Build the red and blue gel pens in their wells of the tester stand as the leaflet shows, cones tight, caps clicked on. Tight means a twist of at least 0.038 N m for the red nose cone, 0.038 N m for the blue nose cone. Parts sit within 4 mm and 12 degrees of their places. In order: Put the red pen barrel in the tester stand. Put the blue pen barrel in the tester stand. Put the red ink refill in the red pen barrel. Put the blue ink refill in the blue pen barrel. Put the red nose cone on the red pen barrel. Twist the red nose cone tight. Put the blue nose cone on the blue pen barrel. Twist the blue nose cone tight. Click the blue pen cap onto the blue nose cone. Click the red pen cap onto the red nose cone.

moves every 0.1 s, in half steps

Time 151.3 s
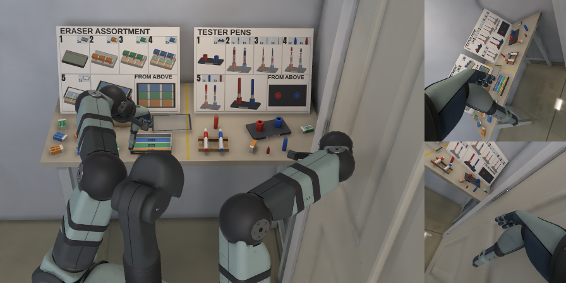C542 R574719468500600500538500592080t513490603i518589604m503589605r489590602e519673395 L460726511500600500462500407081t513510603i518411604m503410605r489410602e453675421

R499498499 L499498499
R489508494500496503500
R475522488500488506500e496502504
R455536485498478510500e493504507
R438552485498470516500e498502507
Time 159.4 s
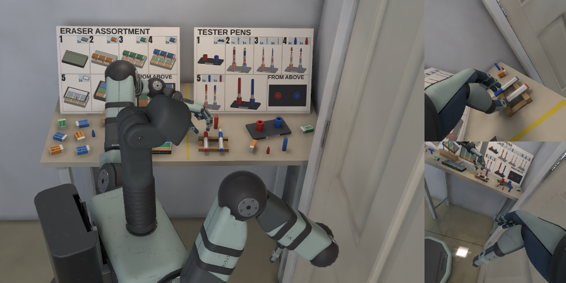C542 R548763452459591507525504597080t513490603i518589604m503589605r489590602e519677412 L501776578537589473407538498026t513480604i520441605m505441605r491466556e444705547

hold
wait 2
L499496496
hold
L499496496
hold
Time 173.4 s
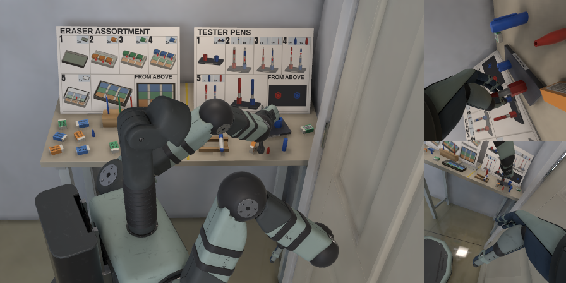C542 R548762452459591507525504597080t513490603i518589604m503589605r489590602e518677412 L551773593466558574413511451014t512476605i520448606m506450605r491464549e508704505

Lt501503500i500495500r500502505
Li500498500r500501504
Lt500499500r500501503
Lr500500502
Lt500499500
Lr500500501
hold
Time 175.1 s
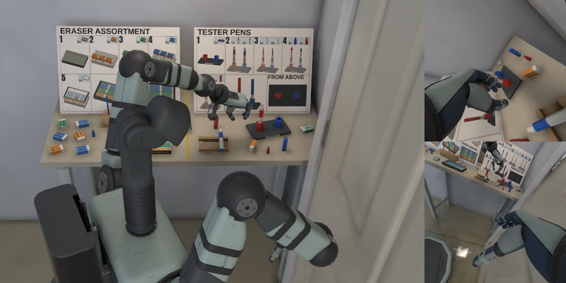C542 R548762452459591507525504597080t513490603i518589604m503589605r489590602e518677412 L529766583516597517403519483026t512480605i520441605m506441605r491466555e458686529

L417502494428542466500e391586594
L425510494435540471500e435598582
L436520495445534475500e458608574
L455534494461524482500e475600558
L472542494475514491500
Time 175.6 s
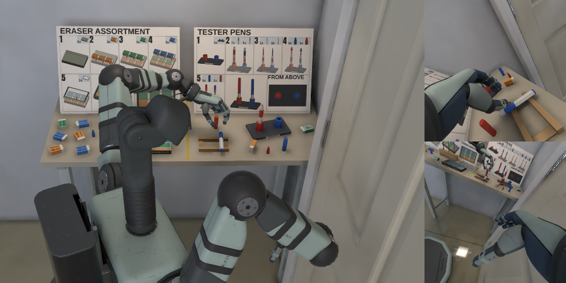C542 R548763452459591507525504597080t513490603i518589604m503589605r489590602e518677412 L514771580535586464407536498026t512480605i520441605m506441605r491466555e439710549

L490534493487508496500
L499524493
L500512494
hold
hold
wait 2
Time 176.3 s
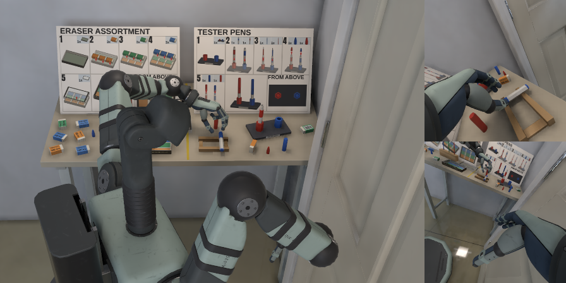C542 R548762452459591507525504597080t513490603i518589604m503589605r489590602e518677412 L514776579535585460407537498026t512480605i520441605m506441605r491466555e439716552

L500498497
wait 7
L506512489500498500500
L512528483
L513532482
L512528483
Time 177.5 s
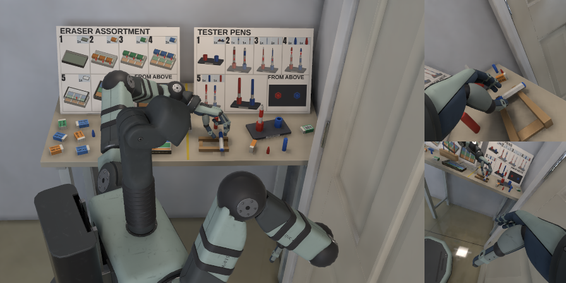C542 R548763452459591507525504597080t513490603i518589604m503589605r489590602e518677412 L516781577535585460407537498026t512480605i520441605m506441605r491466555e441717552

L509522486
L506516489
hold
hold
hold
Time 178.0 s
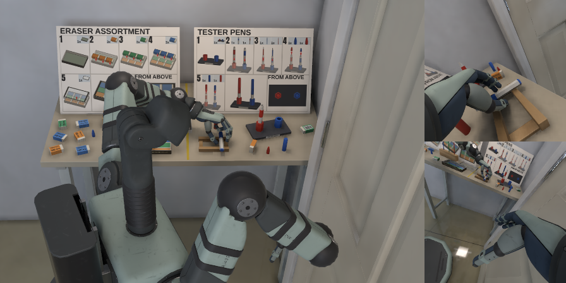C542 R548762452459591507525504597080t513490603i518589604m503589605r489590602e518677412 L518785575535585460407537498026t512480605i520441605m506441605r491466555e442718553

Lt500495500i500504500m500504500
Lt500493500i500505500m500505500
Li500506500m500505500
Lt500494500i500506500m500505500
Lt500495500i500506500m500505500
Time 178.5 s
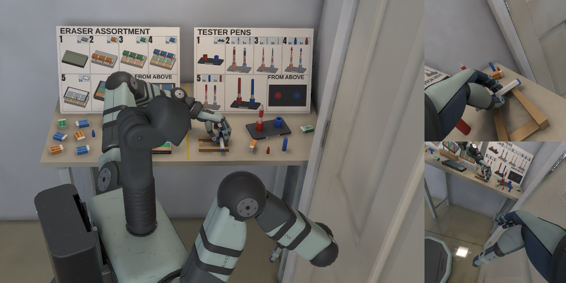C542 R548762452459591507525504597080t513490603i518589604m503589605r489590602e518677412 L518785575535585460407537498011t512472605i520449606m506448605r491466555e442718553

Lt500495500i500506500m500505500
Lt500499500i500501500m499506500
L500498497500498500500t501496499i499503499m499502499
Lt501491497i499505498m499502498r500500498
Lt501489497m500502498
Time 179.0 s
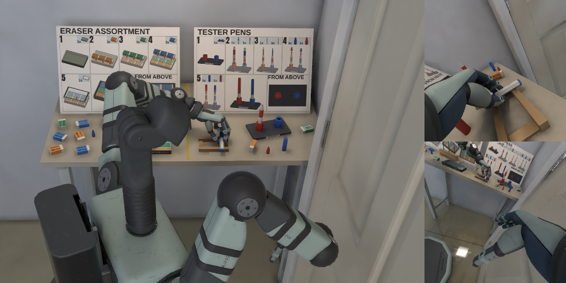C542 R548763452459591507525504597080t513490603i518589604m503589605r489590602e518677412 L518785575535585460407537497008t512471605i520451606m505451605r491466554e442718553

Lt501491497r500500497
hold
Li499506498r500500498
Lr500500498
hold
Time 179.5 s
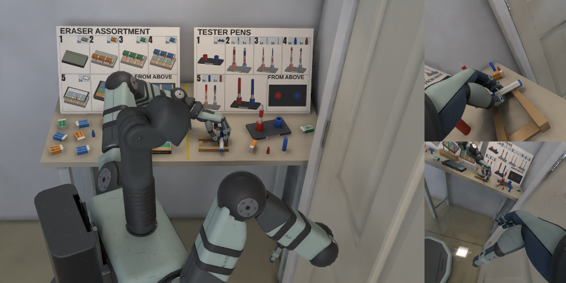C542 R548763452459591507525504597080t513490603i518589604m503589605r489590602e518677412 L518785575535585460407537497007t512470605i521451606m505451605r492466551e442718553

L500486497503500500500r500500498
L501464499504500501500
L517440500514494506500
L539422506531486515500r500499499
L559410512546480522500
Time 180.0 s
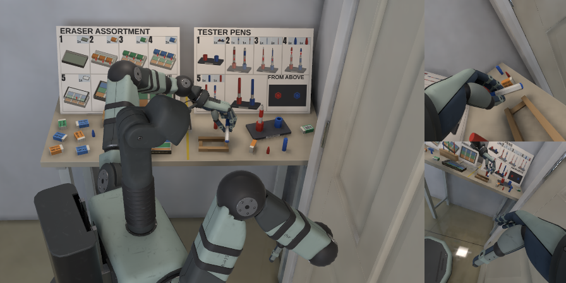C542 R548762452459591507525504597080t513490603i518589604m503589605r489590602e518677412 L524771578531592477405531496006t511470604i521451606m505451605r491466549e446705547

L570408515555478525500
L572412520559476527500
L573414524562474527500
L575414525563474528500
L576414524563474528500
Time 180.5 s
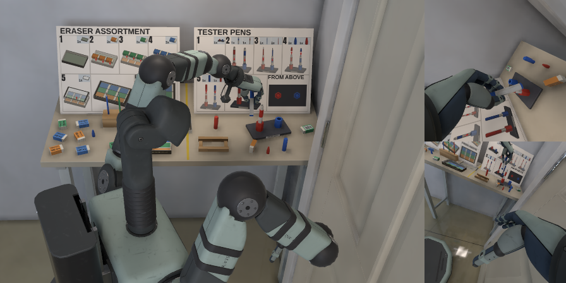C542 R548762452459591507525504597080t513490603i518589604m503589605r489590602e518677412 L543749586505594534402511485006t511470604i521451606m505451605r491465549e471683519

L582430524565472529500
L589458526570470532500
L586504526567472529500
L572554523558476525500
L551580521545480521500
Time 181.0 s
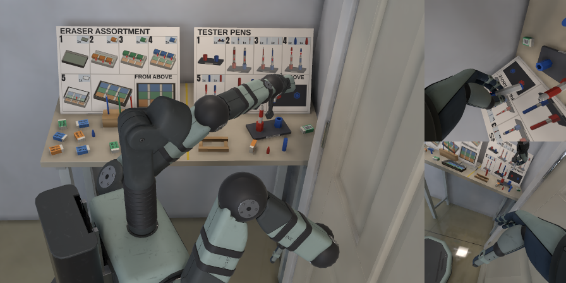C542 R548763452459591507525504597080t513490603i518589604m503589605r489590602e518677412 L563747594471558576407500464006t511470604i521451606m505451605r491465549e504697498

L535582516534486515500
L522572512525490509500t503493498i498506498r500499499
L514560506518494507500
L507546502511496506500
L503530500
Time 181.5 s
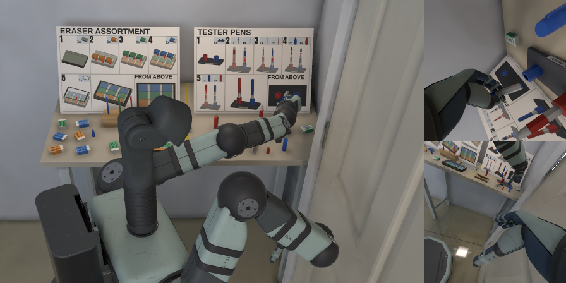C542 R548763452459591507525504597080t513490603i518589604m503589605r489590602e518677412 L568763597461541582409500458007t512470604i520451606m505451605r491464548e517718498

L499516499503498500500
L497506500
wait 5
L497498500
hold
hold
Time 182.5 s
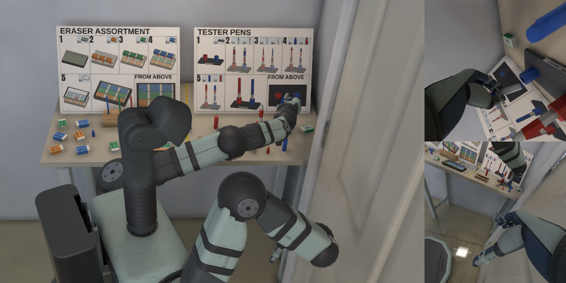C542 R548763452459591507525504597080t513490603i518589604m503589605r489590602e518677412 L568765597461541582410500457007t512470604i520451606m505451605r491464548e518720498

hold
L496498499
hold
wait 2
L499498499496498490500
L497500500489496480500
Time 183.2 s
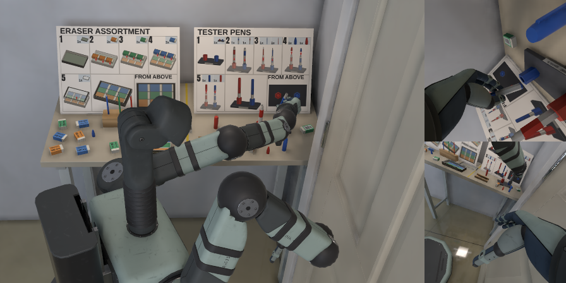C542 R548763452459591507525504597080t513490603i518589604m503589605r489590602e518677412 L568765597461543582410502456007t512470604i520451606m505451605r491464548e517720498

L496500501488494476500
L496498501489494477500
L496500501492496483500
L497498500495498489500
L499498499497498494500
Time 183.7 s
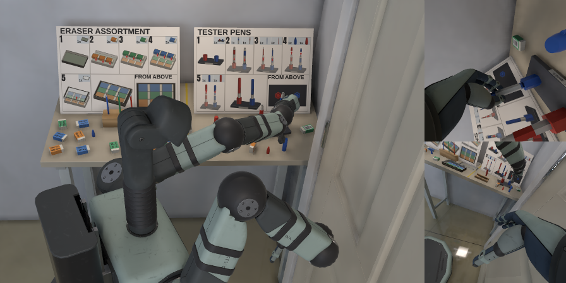C542 R548763452459591507525504597080t513490603i518589604m503589605r489590602e518677412 L568765598467556576413514452007t512470604i520451606m505451605r491464548e515716501

hold
hold
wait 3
L496500499
L496502499497500500500
L499502499
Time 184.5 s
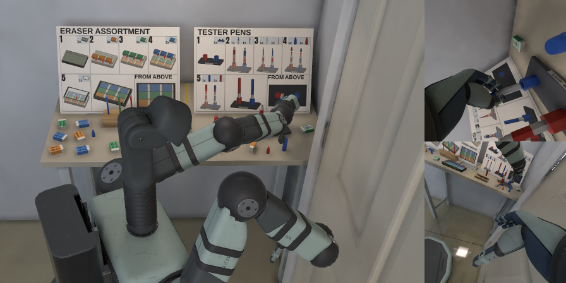C542 R548763452459591507525504597080t513490603i518589604m503589605r489590602e518677412 L567766598467557575414513451007t512470604i520451606m505451605r491464548e515716501

L499504499
L497506497
L497506497
L499508499
L499508499
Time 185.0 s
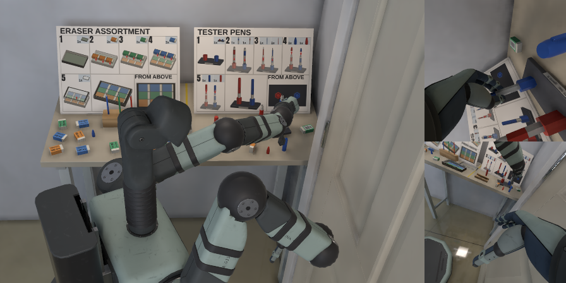C542 R548763452459591507525504597080t513490603i518589604m503589605r489590602e518677412 L568768597467557575414513451007t512470604i520451606m505451605r491464548e515717501

hold
hold
Lt501493498i498507498
hold
L499500499
L497508500
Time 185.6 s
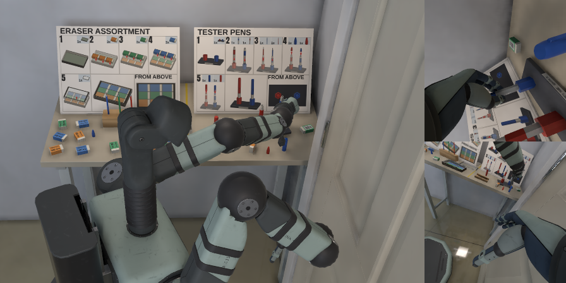C542 R548763452459591507525504597080t513490603i518589604m503589605r489590602e518677412 L568769597467557575414513451007t512470604i520451606m505451605r491464548e516717501

L496518499
L496522499
L499522499
L499518499
L499512499
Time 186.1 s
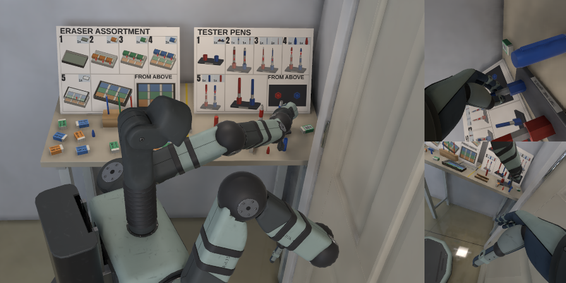C542 R548763452459591507525504597080t513490603i518589604m503589605r489590602e518677412 L568774598467557575414513451007t512470604i519451606m505451605r491464548e517720502

L499506499
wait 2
Lt501497499i500503499m500501500
Lt501500500i500501500m500501500
L496500499t500501500i500499500m500499500
hold
Lt500501500i500499500m500499500
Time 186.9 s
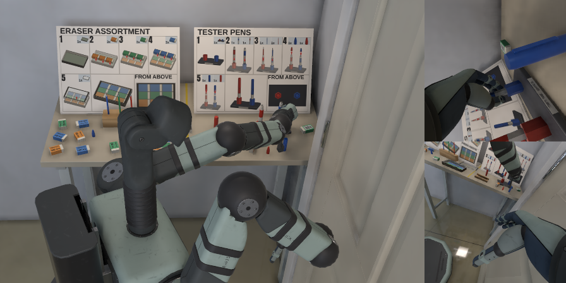C542 R548763452459591507525504597080t513490603i518589604m503589605r489590602e518677412 L567775597467558575414513451009t511471605i520449606m505450605r491464548e517721502

Lt500501500i500499500m500498500
Lt500505500i499495500m500495500
Lt501506500i499493499m500493500r500501504
Li500495499m500495500r500502505
Lt501503500i501498499m500498500r500501505
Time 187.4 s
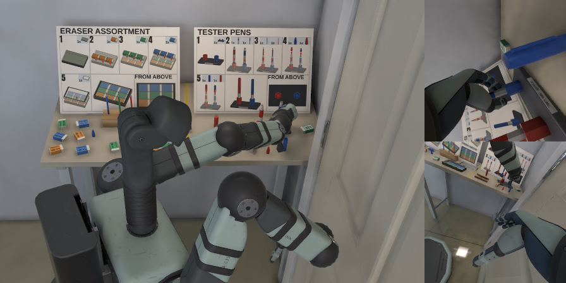C542 R548763452459591507525504597080t513490603i518589604m503589605r489590602e518677412 L567775597467558575414513451022t512477605i519443605m505443605r492466552e517721502

Li501500500r500501504
hold
hold
L499498499
hold
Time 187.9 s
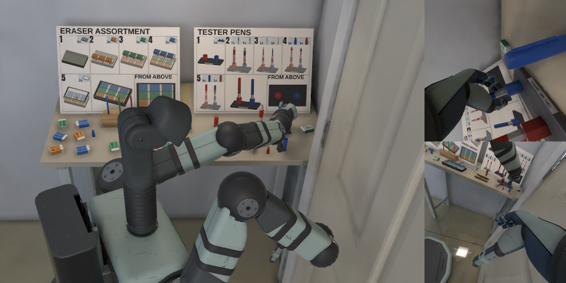C542 R548763452459591507525504597080t513490603i518589604m503589605r489590602e518677412 L567775597467557575414513451023t512478604i520443605m505443605r492467555e517720502

hold
L502488487
L506478475
L509472469
L509474472
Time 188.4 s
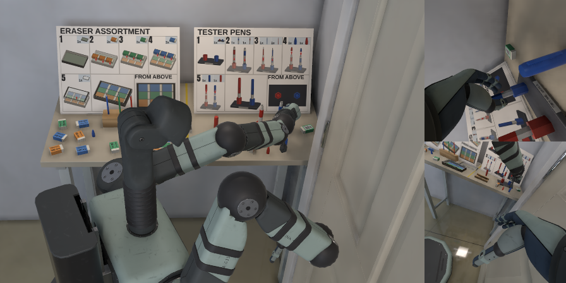C542 R548763452459591507525504597080t513490603i518589604m503589605r489590602e518677412 L569771593467557575414514451023t512478604i520443605m505443605r492467555e517718499

L506482480
L503490489
L502494493
Le498500507
hold
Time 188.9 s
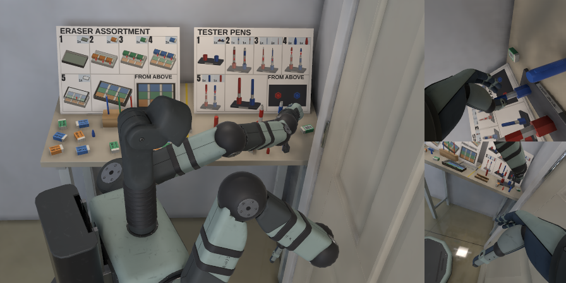C542 R548763452459591507525504597080t513490603i518589604m503589605r489590602e518677412 L570769590467558575414513451023t512478604i520443605m505443605r492467555e516716497

hold
hold
Lt500503501i499496501m500503498
Lt500513502i498485502m499514488
Lt501524500i496475500m499518474
Lt501527498i495475497m500515466
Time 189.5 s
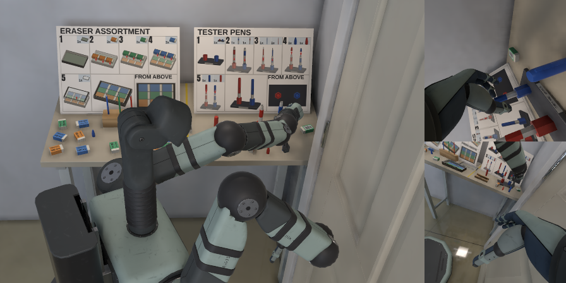C542 R548763452459591507525504597080t513490603i518589604m503589605r489590602e518677412 L570769591467557575414513451041t512495606i517423607m504460585r492467555e516716498

Lt501520497i495483496m501506472
Lm501502487
Lt500504499m500501495
Lm500500497
hold
hold
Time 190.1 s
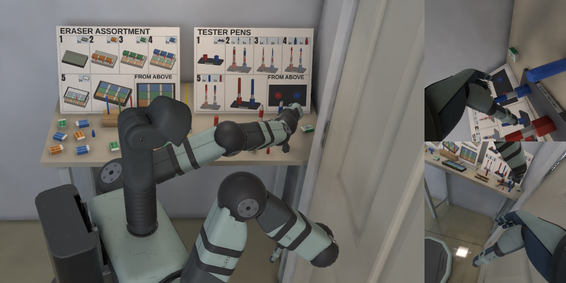C542 R548763452459591507525504597080t513490603i518589604m503589605r489590602e518677412 L570769590467557575414513451061t513510603i513411603m505464563r492467555e516716498

hold
L489478486494506506500t500498501i500509502
L478456471488512514500t500494501i500512502e470436495
L464432457481518521500t500491501i500514501e449406499
L449426452477518525500t500489501i500512500e436404495
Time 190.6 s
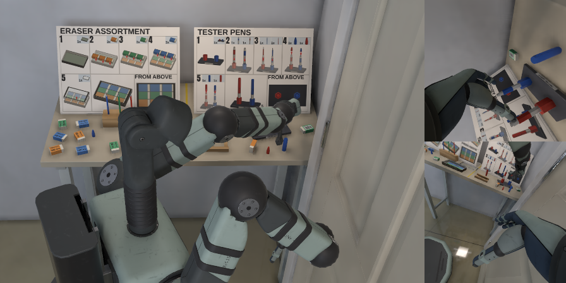C542 R548762452459591507525504597080t513490603i518589604m503589605r489590602e518677412 L565759584467561572409498460047t513504604i513425605m505464563r492467555e510704496

L424436476484510518500t500491500i500511500
L405460508493496507500t500494499i500510500
L399490539504482493500t500495499i500511500
L399514559516470482500t500493500i500511500
L397528569522464476500t500491500i500505500
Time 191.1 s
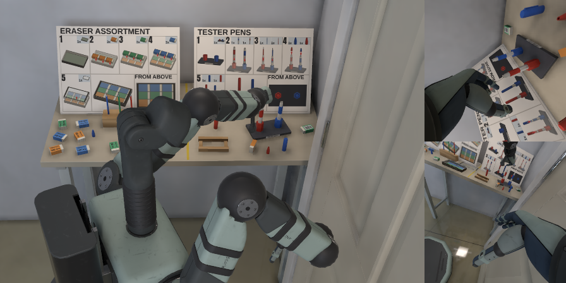C542 R548763452459591507525504597080t513490603i518589604m503589605r489590602e518677412 L540754591460561569414503448026t513492605i513442605m505464563r492467555e498690496

L398530570523462475500t500490500i500505500
L396522565526456469500t500490500
L394514555528448462500t500490500
L395502535528442454500t500496499i500506499
L398490518528436448500t501485496i502517495m500500498r500499499
